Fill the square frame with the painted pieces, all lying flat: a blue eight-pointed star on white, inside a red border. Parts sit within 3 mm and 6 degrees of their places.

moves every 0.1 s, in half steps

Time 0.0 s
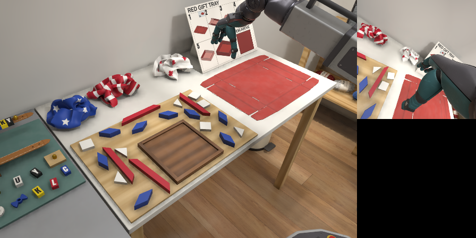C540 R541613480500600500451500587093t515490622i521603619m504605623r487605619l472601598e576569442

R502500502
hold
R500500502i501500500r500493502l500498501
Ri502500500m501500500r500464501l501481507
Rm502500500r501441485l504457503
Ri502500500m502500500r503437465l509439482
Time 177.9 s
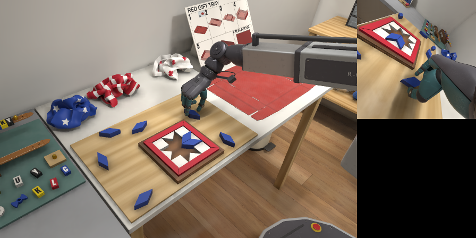C540 R518667458498600499416498447019t515521622i515574623m506537587r491532578l482532570e558610461

R500508502
hold
hold
Rt500501500i500492499
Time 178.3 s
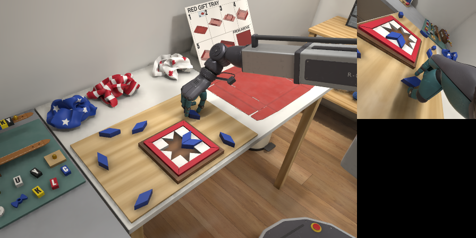C540 R518668458498600499416498447019t515521622i515574623m506537587r491532578l482532570e558611461

Rt499504500i500489499
Ri500491499
Rt500504500i500497500
Rt500501500i500501500
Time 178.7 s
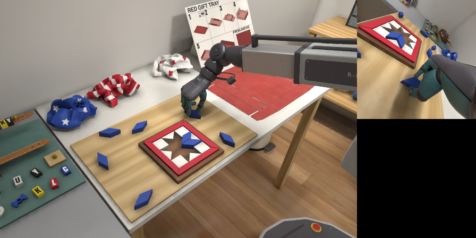C540 R518668458498600499416498447012t515524622i515565623m506537587r491532578l482532570e558611461

Rt500504499i500498500m500499499r500499499
Rt501507498i501494499m500498496r500499496l501499497
Rl501499496
Rt501508499i501492499m500498496r500499496l502499496
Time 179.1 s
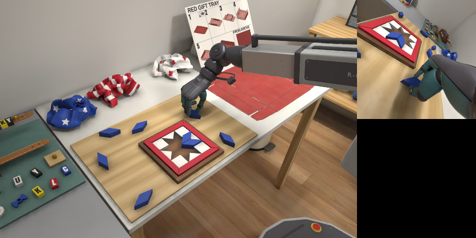C540 R518668458498600499416498447009t515526621i516565623m506535583r492531575l482531567e558611461

Rm500498496r500499496l502499496
Rm500498496r500499496l501500496
R502498502m501499496r500499496l501500496
R502488502t501508498m501499496r500499496
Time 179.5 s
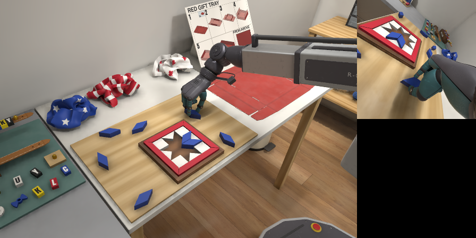C540 R518668458498600499416498447008t515525622i515564622m507533579r492530571l483531562e558611461

R500478502m500499496r500499496l501500497
R500468502
R502466500i501494499m500500497r500500496
R501472488498500498500
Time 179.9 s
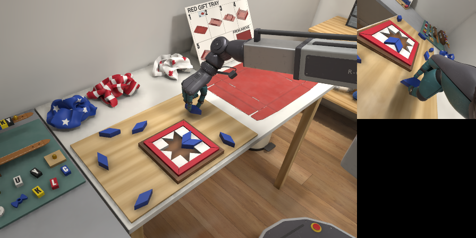C540 R518661458498600499415498447008t515525622i516564622m507532575r492529568l484531559e559606461

R499480472498498498500
R496478444498496498500
R496472420498494498500m500500498r500500497
R496474404498492496500
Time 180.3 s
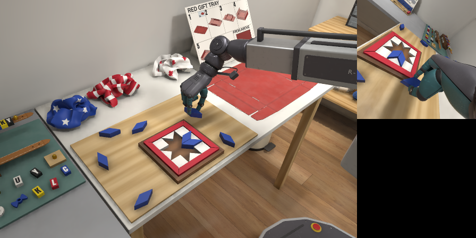C540 R517657446500600498417498444008t515525622i516564622m507533574r492529567l484531559e557602451

R495480398496492496500
R493490396496492496500
R493500396496492496500
R493512396496492496500
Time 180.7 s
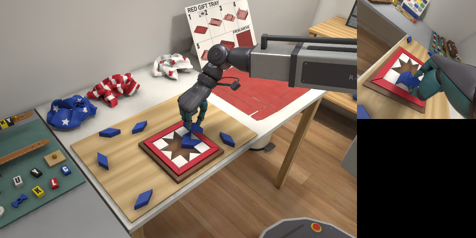C540 R516655421503600496421500439008t515526622i516564623m507533572r492529567l484531559e555599434

R494520400496492498500
R495516430
R498508466498498500500
R499502490
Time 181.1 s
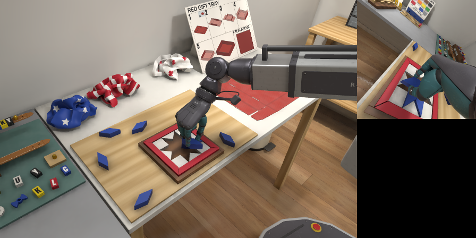C540 R515658408504600495423500437008t515526622i516564623m507533572r492529567l484531559e554602422

hold
hold
hold
R502500504
hold
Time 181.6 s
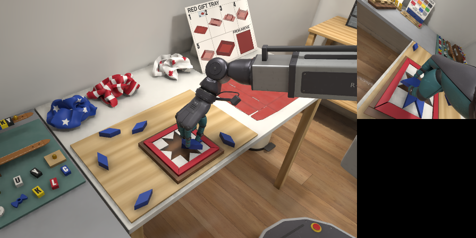C540 R515658408504600495423500437008t515526622i516564622m507533572r492529567l484531559e554602422

hold
hold
R498504504502500498500
R498510504
R500512502
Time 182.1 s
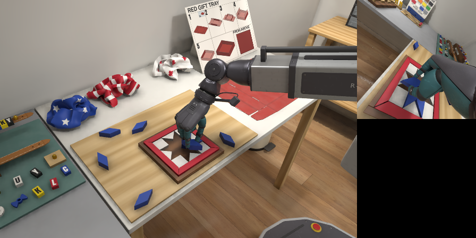C540 R515659408505600495423501437008t515526622i516564622m507533572r492529567l484531559e553603422

R500510502
R500508502502500502500
R502508504502500504500
R505506506503500508500
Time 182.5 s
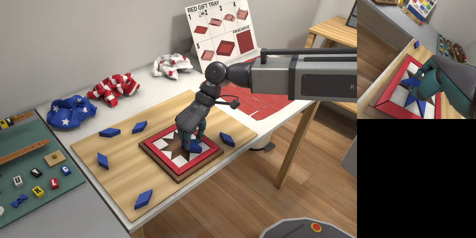C540 R515661409503600497423501437008t515526622i516564623m507533572r492529567l484531559e554604421

R505504510505500512500
R507502507508500515500
R506502503510500517500
R504504500507500511500
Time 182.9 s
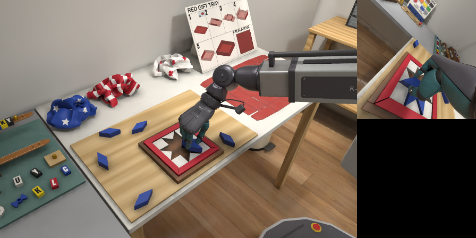C540 R515662409493600502423496437008t515526622i516564623m507533572r492529567l484531559e559605420

R502506500
R500506502500500502500
R500504502498500500500
R500504504495500494500
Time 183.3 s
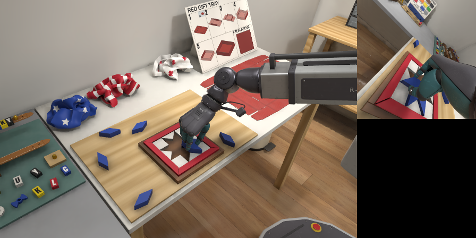C540 R515663409492600502423495437008t515526622i516564623m507533572r492529567l484531559e560607419

R500504504495500488500
R500504504495500488500
R502502504495500492500
R502502504498500496500
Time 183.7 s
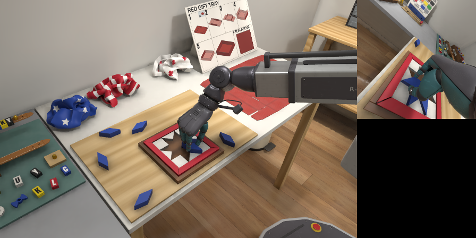C540 R516664409499600499423498437008t515526622i516565623m507533572r492529567l484531559e557607421

R502504502t500507498i500495499
R502504502t500502500i500498500r500500499l500500501
Rt500499500i500499500r500500501l500500501
Ri501500500r499500500l501500500
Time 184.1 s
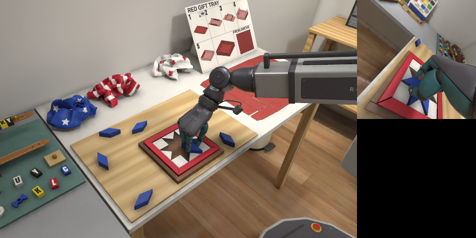C540 R516665409499600499423499437009t515525622i515566623m507533572r492529567l483531559e557607421

Rt500498500i500501500r500500499l501500500
Rr500500499
Rt500496500i499503500
Rt500494500i499509500m500501503r500500503l500500502
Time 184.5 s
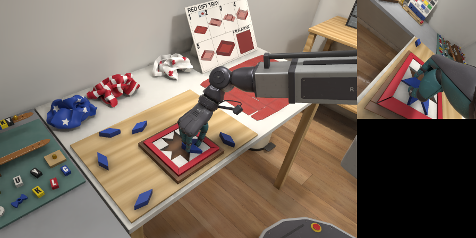C540 R516665409499600499423499437013t515523622i515568623m507533572r492529567l484530558e557607421

Ri500509500m500502506r500500505l499500505
Rt500498500i500506500m500502507r499500505
Rt500501500l499502509
Rm499500507r499502506
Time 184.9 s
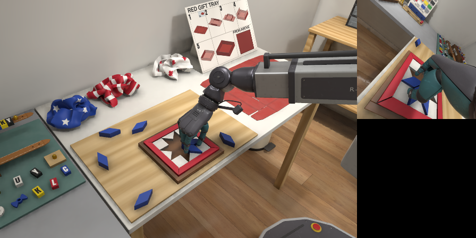C540 R516665409499600499423499437020t515519622i515575623m507535579r492529572l483531564e557607421

Rm499501506
Rm499501505r500501502l500501504
Rm500501503r500501501
Rm500501502
hold
Rm500501501
hold
R500498502
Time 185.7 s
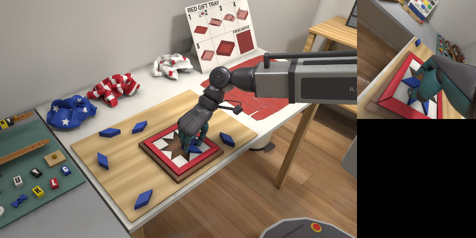C540 R516665409499600499423499437020t515520622i515575623m506536586r491531578l482532570e557607421

R500486502
R502476504
R513478509500496500500
R526484515500492500500
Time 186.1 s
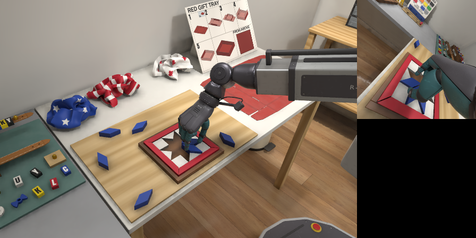C540 R516662410499600499423499436020t515520622i515575623m506536587r491531578l482532570e558604421

R545484525498484500500
R564482537498478500500
R577490544500472500500
R583500546500470500500
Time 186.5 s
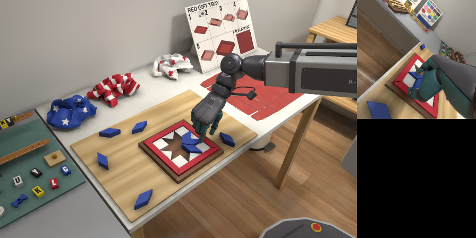C540 R527658415499600499431498427020t515520622i515575623m506536587r491531578l482532570e566602429

R585514547498470498500
R581522546498472498500
R558520534500480498500
R530512519500488498500
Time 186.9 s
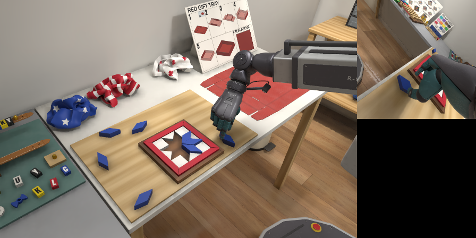C540 R544661424498600498448497415020t515520622i515575623m506536587r491531578l482532570e575605438

hold
R504502504
hold
hold
hold
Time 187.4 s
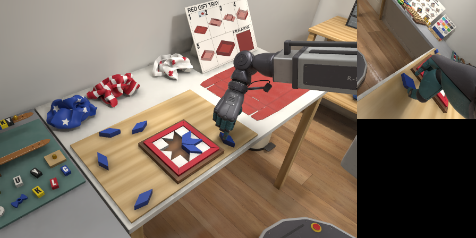C540 R546662426499600498451497413020t515520622i515575623m506536587r491531578l482532570e576605439

R500504500
R500510500502500500500
R500514500
R500516502
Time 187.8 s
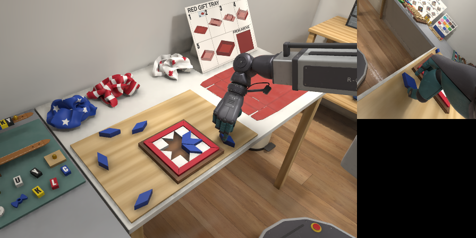C540 R546665425500600498451498413020t515520622i515575623m506536587r491531578l482532570e575607438

R500516502
R500516502
R500512502
R500508502
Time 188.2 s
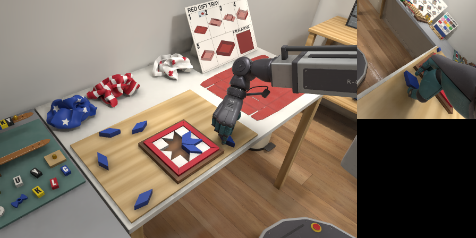C540 R546668425500600498451498413020t515520622i515575623m506536587r491531578l482532570e575609438

hold
hold
Rt500502500i500497500
Rt500505500i500494500
Rt500505500
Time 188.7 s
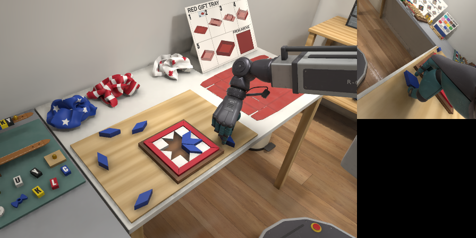C540 R546668425499600498451498413017t515522622i515573623m506536587r491531578l482532570e575610438

Rt500505500i500494500
Rt500505500i500493500
Rt500505500i501494499
Rt500501500i500499500
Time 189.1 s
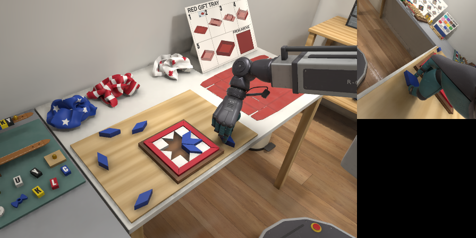C540 R546668425499600499451498413010t515527623i515567623m506536587r491531578l482532570e575610438

Rt501505498i501495499m500499499r500500498
Rt501508497i501492499m500498496r500499496l501499496
hold
Rm500498496r500499496l502499496
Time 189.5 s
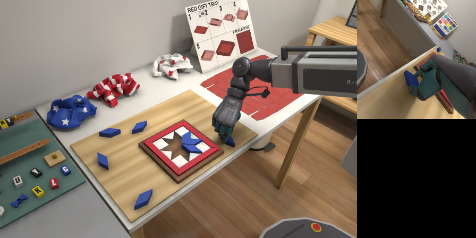C540 R546668425499600499451498413008t515527622i515566623m506535583r492531575l482531567e575610438

Rm500498496r500499496l502500496
Rm500498496r500499496l501500496
R502498502m500499496r500499496l501499496
R502490502m500499496r500499496l500500497
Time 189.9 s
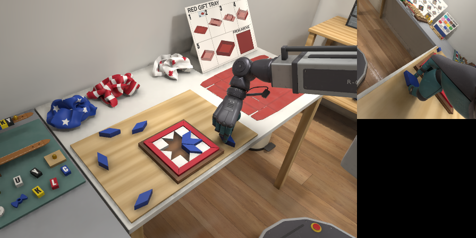C540 R546668425499600499451498413007t515527622i516565623m506533579r492529571l483531562e575610438

R502478502m500499496r500499496l500500497
R500468502
R498466502m500500497r500500496
R488472501500504500500
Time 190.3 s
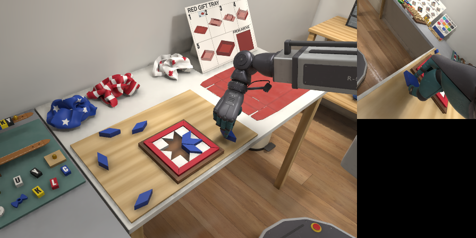C540 R545661425499600499450499413007t515527622i516565623m506532575r492529568l483531559e575605438

R476480501500508500500
R453480497500514502500m500500498r500500497
R431474495502518504500
R419476494502522504500
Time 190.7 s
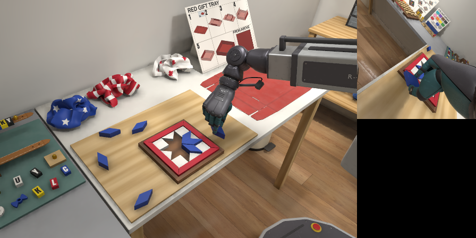C540 R534656424499600500441499419007t515527622i516565623m507532573r492529566l483531559e569601436

R413482493502524502500
R411490493502524502500
R411500493504524504500
R409510494504524504500
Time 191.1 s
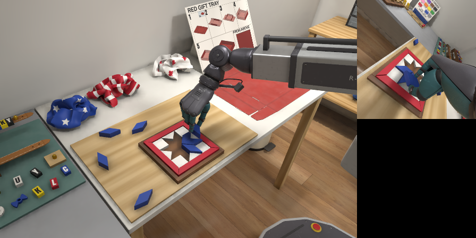C540 R517655422498600502430501429007t515527622i516565623m507532573r492529566l483531558e556599432

R413516493504524504500
R439514494502516504500
R470508497500508504500
R490504501500504502500
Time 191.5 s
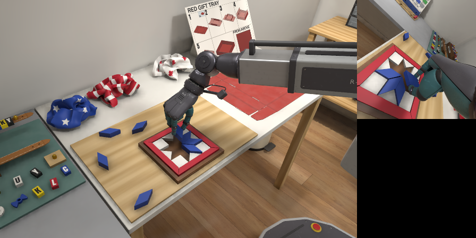C540 R504658421497600504422501438007t515527622i516565623m507532573r492529566l483531558e547601429

hold
hold
R500500502500500502500
hold
hold
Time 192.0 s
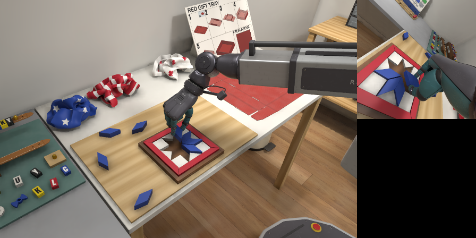C540 R504658421497600505421500438007t515527622i516565623m507532573r492529566l483531558e547602428

hold
R499506506500498500500
R497512510500496500500
R497512508
R500510504498498498500
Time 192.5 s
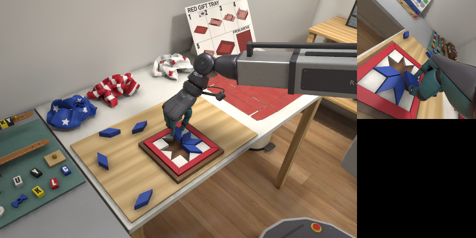C540 R503660422497600505422501437007t515527622i516565623m507532573r492529566l483531558e546603430

R500508504
R500508504496500498500
R502506504492500499500
R507502505488500497500
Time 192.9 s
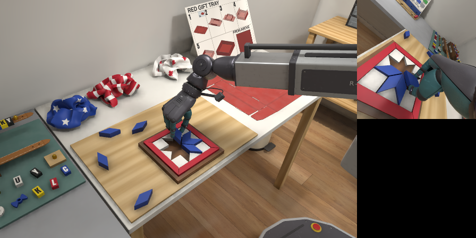C540 R503662422498600502423500437007t515527622i516565623m507532573r492529566l483531558e545605431

R503502508483500496500
R501504508481500494500
R499504508485500495500
R500504504
